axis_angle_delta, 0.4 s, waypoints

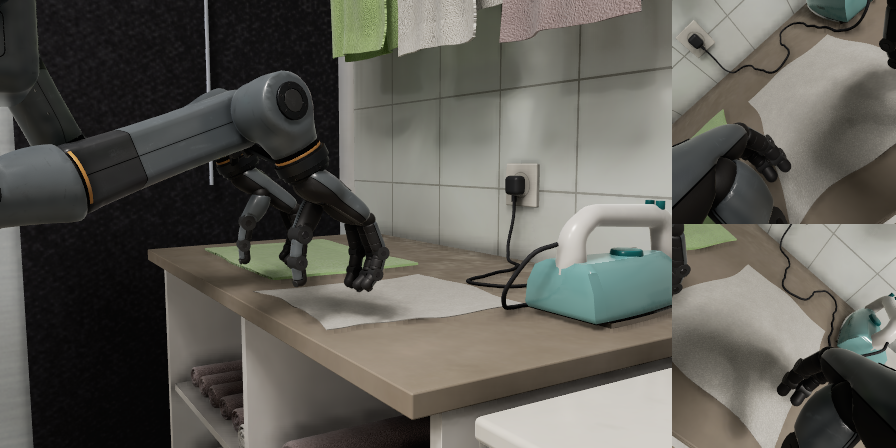R 437 -262 922, -14 -1 -99, 99 0 -14, 60, tips 17 8 123, 27 85 125, 6 86 125, -16 85 121. L 440 -63 921, -14 2 -99, -99 1 14, 60, tips 17 -8 124, 27 -85 125, 6 -86 125, -16 -85 121. Camera 63 -979 1072, 47 88 -10, 88 -47 -1

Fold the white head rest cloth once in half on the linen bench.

right position: 0.1 0.0 -3.8; rotation: -0.33 -0.94 -0.06 0.1; gripper: 6.1; thumb: 0.0 -0.1 0.0; index: 0.0 0.0 0.0; middle: 0.0 0.0 0.0; ring: 0.0 0.0 0.0
left position: 0.3 -0.1 -3.5; rotation: -0.48 -0.88 -0.01 0.5; gripper: 6.1; thumb: 0.0 0.0 0.0; index: 0.0 0.0 0.0; middle: 0.0 0.0 0.0; ring: 0.0 0.0 0.0
